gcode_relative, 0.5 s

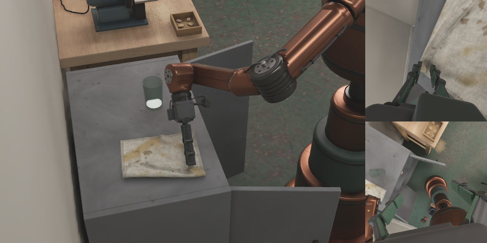R 502 94 1326, 0 0 -100, 0 -100 0, 138. L 339 683 936, -45 49 -75, 50 -55 -66, 28. Camera -309 1710 2177, 41 -62 -67, -85 -53 -3

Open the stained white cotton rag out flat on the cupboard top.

T2 G91 G1 X-12.3 Y12.9 Z-1.5
